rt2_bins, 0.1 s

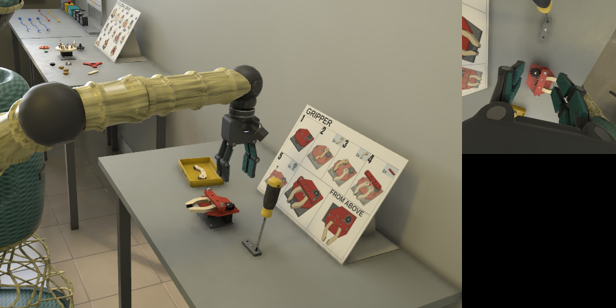R 753 -230 177, -2 0 -100, -92 -40 2, 62. Base. Camera 626 -1440 769, 8 91 -41, 100 -6 7

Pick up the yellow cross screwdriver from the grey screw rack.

0 140 116 139 126 132 128 115 128 128 128
